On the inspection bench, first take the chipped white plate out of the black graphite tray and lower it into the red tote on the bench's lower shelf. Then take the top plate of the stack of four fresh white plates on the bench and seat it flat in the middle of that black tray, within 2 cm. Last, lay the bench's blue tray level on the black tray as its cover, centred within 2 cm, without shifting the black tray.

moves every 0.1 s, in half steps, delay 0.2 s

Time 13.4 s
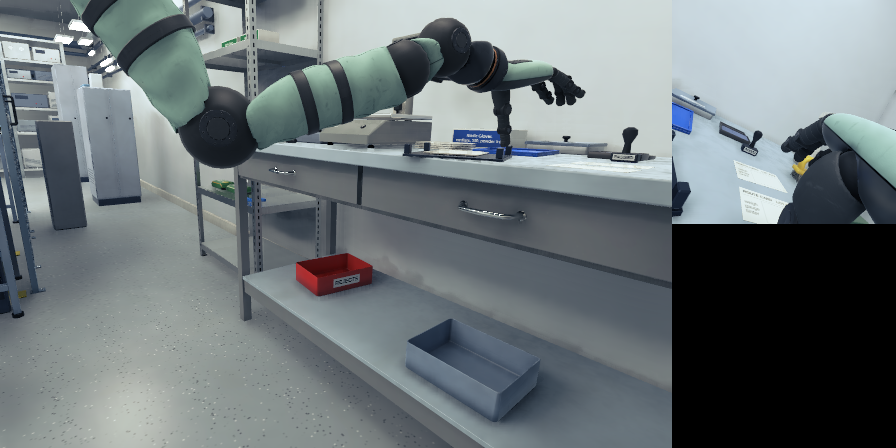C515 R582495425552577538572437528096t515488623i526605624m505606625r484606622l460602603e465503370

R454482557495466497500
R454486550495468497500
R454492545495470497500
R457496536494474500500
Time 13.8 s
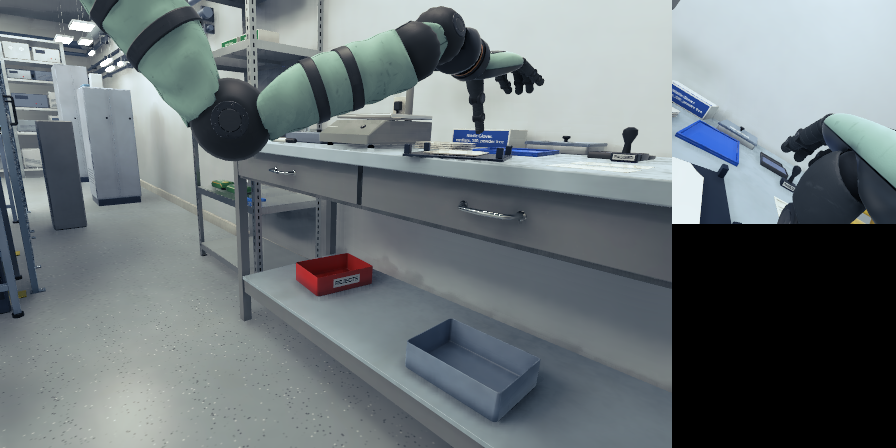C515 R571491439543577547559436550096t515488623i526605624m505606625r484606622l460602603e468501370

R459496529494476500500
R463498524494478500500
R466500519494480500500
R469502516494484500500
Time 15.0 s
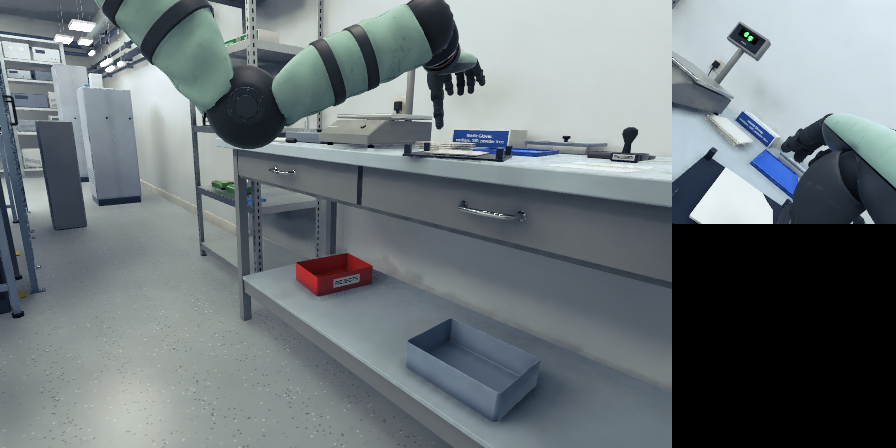C515 R555491449530581551541441570096t515488623i526605624m505606625r484606622l460602603e473498370

Rt500499500i500502500
Rt500493497i501509495m500505497r500502499
Rt500484492i502518490m500515492r499509495l499505497
Rt500479487i503523484m500522485r498515491l497511492
Rt500482488i502520484m500521484r498522484l496518484
Rt500489491i501512488m500513488r498516487l496518482
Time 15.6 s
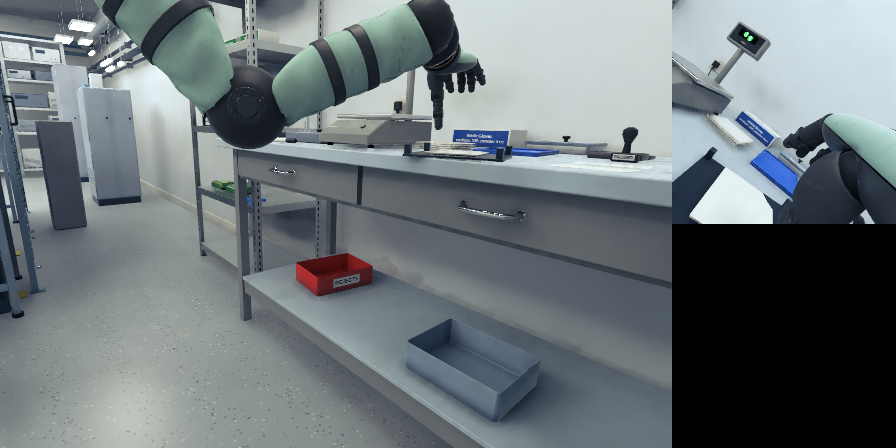C515 R555491448530581551541441569096t515470614i528624615m505623615r483617615l459609598e473498370

Rt500495495i501506493m500507494r499509492
Rm500503497r499505494
Rm500501499l499503496
R502514506500498500500t500504503i499493506m500495504r500496504l501495506
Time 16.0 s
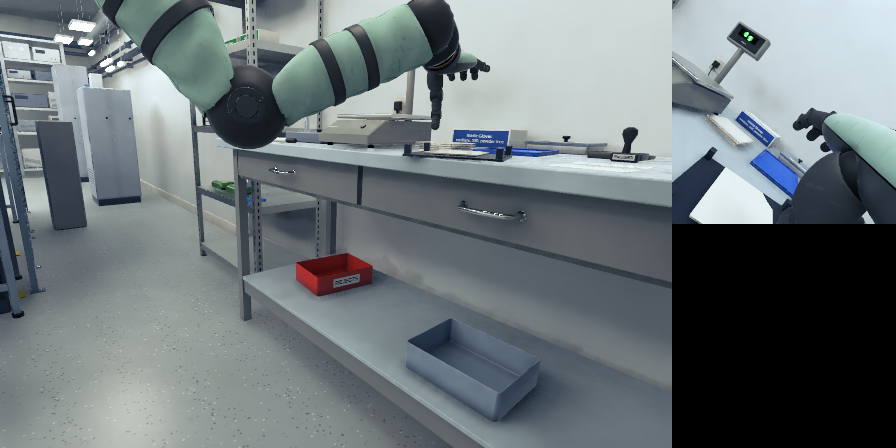C515 R555491449530581551541441569096t515463607i529632605m505633606r481631603l455624584e473498370

R506536513502498499500t500507506i499490509m500492508r501491509l502491510
R510556521504500499500t500509508i499487510m500489509r501489510l502489511
R514572525506500498500t500510508i499494505m500489509r501495504l501496504
R516578528505500496500t500506504i499494504m500494504r501495504l501497503
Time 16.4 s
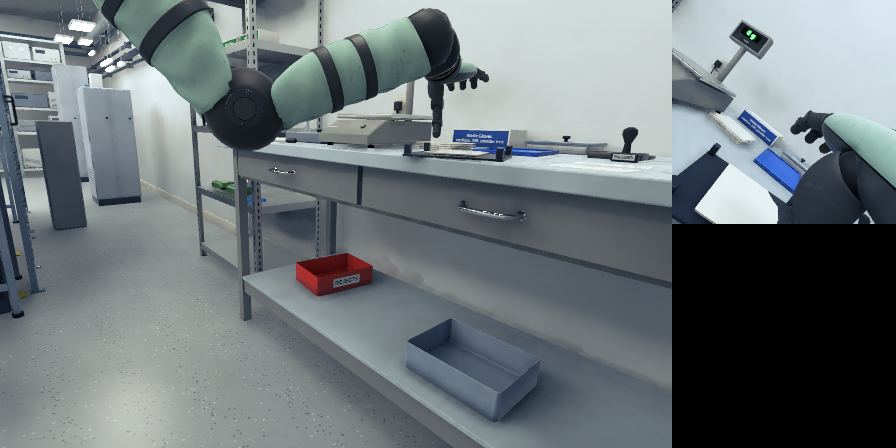C515 R557500452530580553540439569096t515470614i528621614m505624614r482623611l457614594e471499371

R516580528505500496500t500503502m500496503r500496503
R514580525506500495500
R511580519506502495500
R508570512506502498500i500499500
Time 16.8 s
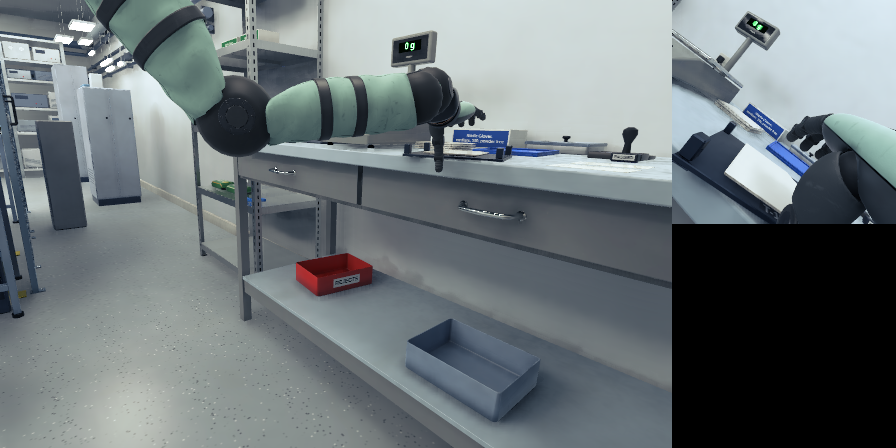C515 R561518458532576556538435566096t515475617i527617617m505619618r483618615l458613595e468500373

R504552507504500499500t500506503i500495502m500497501
R504530505503500497500t500499499i500501500m500499500
R501516502t500503501i500499501m500498501r500498502l500498502
Rt500502501i500497501m500497501r501495503l501496503
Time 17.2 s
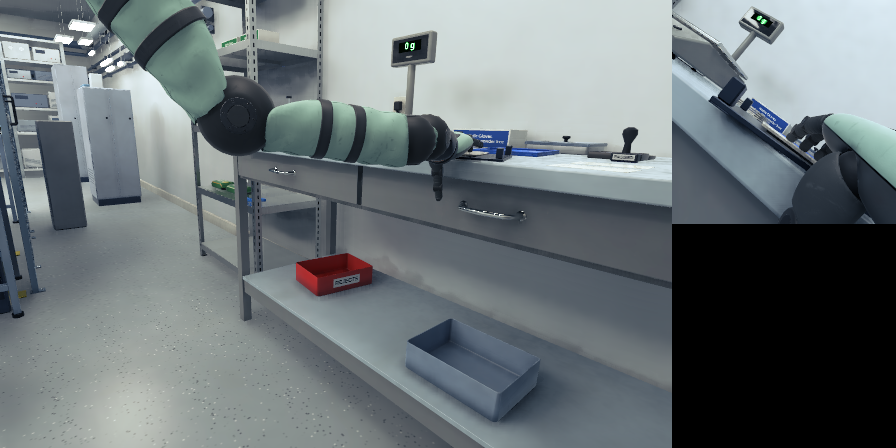C515 R562526460534573559536432564096t515477618i527619616m505620617r483618615l458613596e468500374

Rr500498501l501496503
Rt500497499i500497502m500497502r500499499l500502498
R496510498r500500499l499506495
R495510494497500503500t500497498m500497502
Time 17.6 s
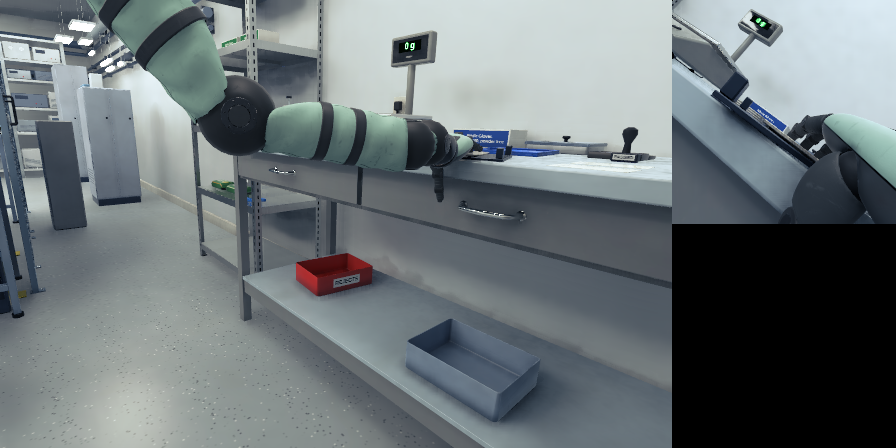C515 R562527459535573559536431563096t515478619i528620616m505621617r483619614l459608599e468500374

R492510491500500503500i499495503m500495502l499503497
R490510485503500500500m500494502l499503497
R487512479504500499500i499494503m500493502r500498501
R486514478504500499500i499493503m500493502
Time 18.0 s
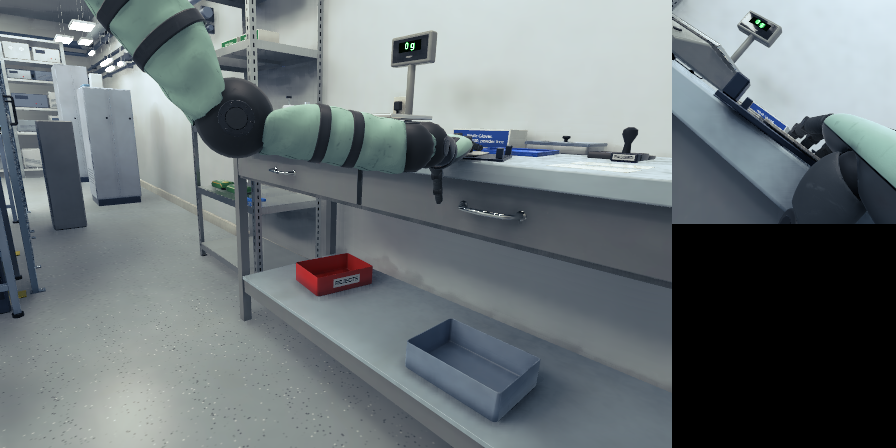C515 R561527458536571561535429561096t515476617i528620616m505621617r483619614l458610598e467501373

R486514478504500499500m500492502
R485514476504500499500i499493503r500498501
R484516475504500499500i499492503m500492503
R484516475504500499500m500492503
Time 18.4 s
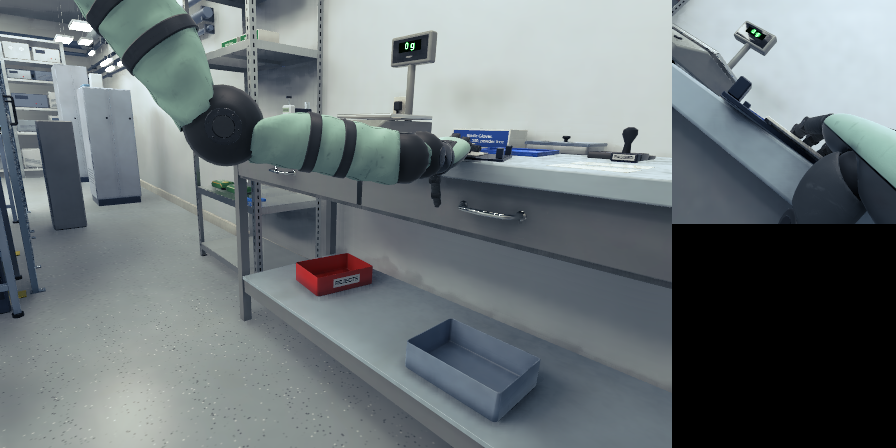C515 R559527454538566565533425558096t515476617i527619616m505620617r483618614l458611597e464504370

R484516475504500499500i499492503m500491503
R483514477504500499500i499492503
R483514477504500499500
R486514478504500499500m500492502
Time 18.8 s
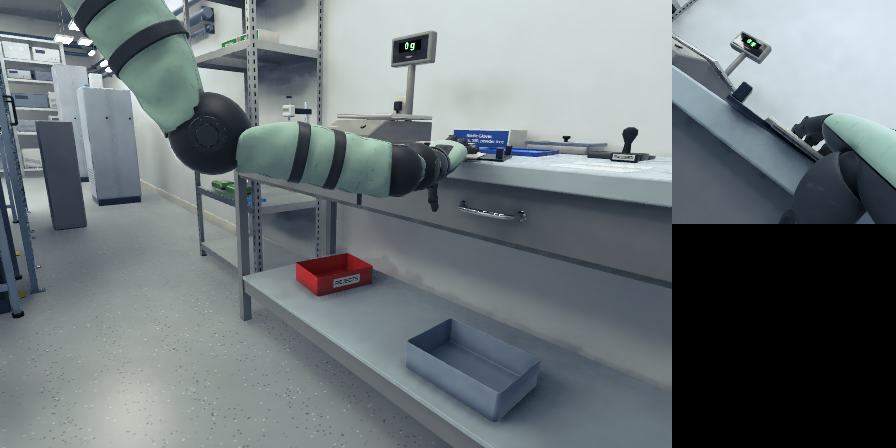C515 R556528450540562567531422554096t515476617i527618617m505619618r483618615l458611597e461506367

R487514479504498499500m500492502r500500499
R489514483503498500500i499493504r500501500
R490504488504500499500r500501500
R491488489512500495500
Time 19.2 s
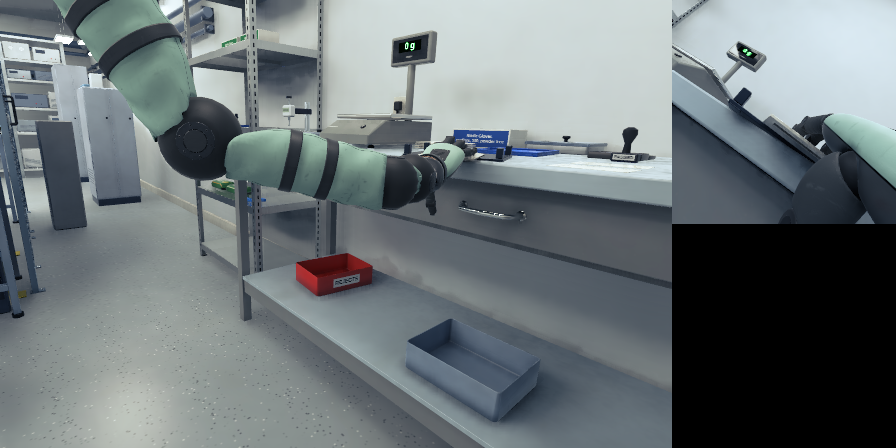C515 R554529446541557571528418550096t515476617i527617617m505618618r483618614l458611597e459507365

R492474491516500491500
R496464493518500490500i500499500m500499500
R497470497516500491500i501505498m500505499
R499486498i501506497m500507498
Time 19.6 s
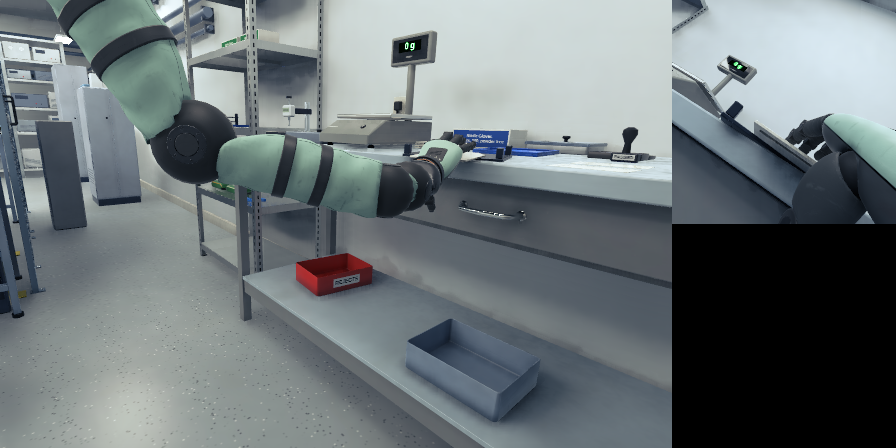C515 R553522444545546577523411540096t515476617i527611620m505612620r483618615l458611597e458508365

hold
hold
hold
R501498502502500499500t500504501i500497502m500497502r500496503l502489507
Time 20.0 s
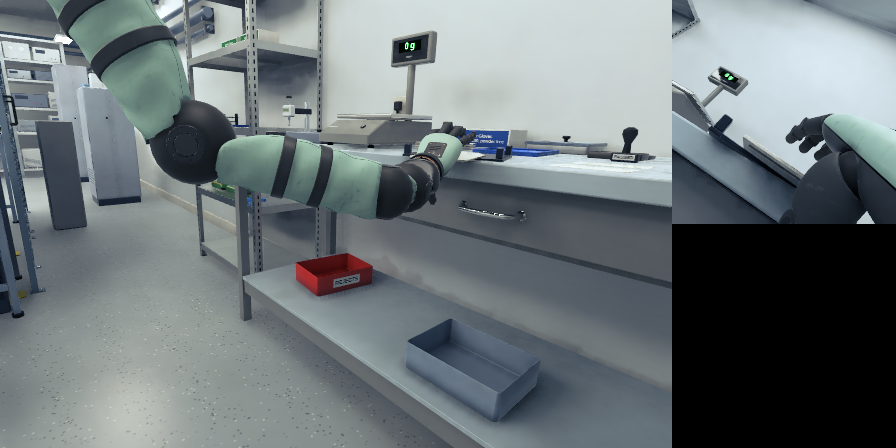C515 R553521444545544578522410538096t515476617i527617617m505618618r483618615l458611597e458508364

R503494503505500496500t500505502i499495503m500496503r501494504l503488508
R504490505509500495500t500505502m500496503
R504488505510500494500t500504502i499496503m500495503r501494503l501497502
R502486506510500494500i500496502m500495503r501494503l501496502
R504484507513500494500i500496503m500495503r501494503
